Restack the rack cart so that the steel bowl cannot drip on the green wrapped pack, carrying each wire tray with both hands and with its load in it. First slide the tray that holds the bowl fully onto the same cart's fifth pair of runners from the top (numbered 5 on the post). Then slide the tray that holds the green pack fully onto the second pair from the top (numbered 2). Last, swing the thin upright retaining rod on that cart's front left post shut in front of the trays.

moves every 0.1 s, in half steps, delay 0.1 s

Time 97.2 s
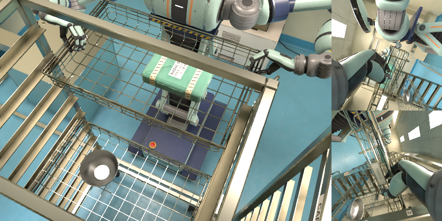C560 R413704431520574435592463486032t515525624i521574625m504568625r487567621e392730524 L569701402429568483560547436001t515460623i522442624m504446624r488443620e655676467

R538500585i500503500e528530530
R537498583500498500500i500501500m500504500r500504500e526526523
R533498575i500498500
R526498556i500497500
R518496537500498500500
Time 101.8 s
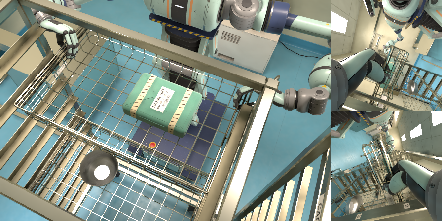C560 R410704423518575436592465485000t516538623i521554623m505551625r488552622e388725520 L555701370429568483561547436001t515460623i522442624m504446625r488443620e649682430

hold
hold
Rm501484490
L503492505
R502496507
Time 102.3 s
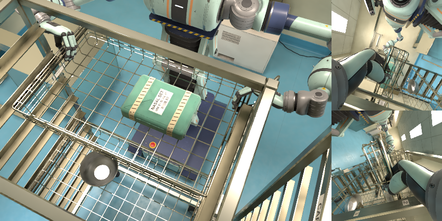C560 R409704421518574436592465485000t516538623i521553623m504551625r488552622e388724518 L554701368429568482561547436001t515460623i522442624m504446625r488443620e648682428

hold
hold
Ri499492496r502490495 L503490505
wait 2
Ri500493498 L502494507
Rt503535481i500494498m502486491r500492496 L502498507500500500500t502466481i499510497m501516491r501508496
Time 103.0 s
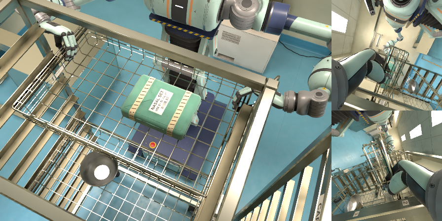C560 R409704421518574436592465485000t516538623i520554622m503551625r489552622e388724518 L554701368429568482561547436001t515460623i522442624m504446625r488443620e648682428

R500496508t501516494i500497499m501494497r500497498e504512474 L505496506t500485494i499504499m500507496r500503498
R496496511t500499500i500500499m499500500r501500500 L507492504t500501500i500499500m501500500r500499500
R492494512m499500500r501500500 L511490504m501499500
R489494513497498497500i500500499m500500499r501500500 L514492502i501499500r500499500
R489494515t500499500i499500500m501500499r500500499 L516494503t499500500m500500499
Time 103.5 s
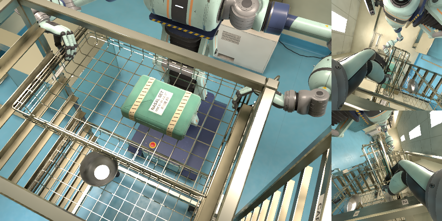C560 R408704421519574435592464486004t516536623i520556622m502554627r488555623e388725517 L554700368429568482561547436006t516462624i521439624m504443626r488441621e648682428

R488494517t500498500i500501500m501500498r500501499 L516494503t499502499i500499499m500500498r500498500
R494484527t500494500i500505501m501505498r500506499 L521488515t499507500i500496500m500496498r500494500
R503472545t500491501i501512502m501511497r500510498 L528478530t499513500i499491500m500493497r500490500
R518460571501500498500t499489501i502518502m501513497r500510498 L536472558504500499500t499514501i499486500m500490497r500488501
R531452589501500496500t499488501i502522501m501517497r500512497e501494523 L544472581508500496500t500515501i498483500m500488498r500488501
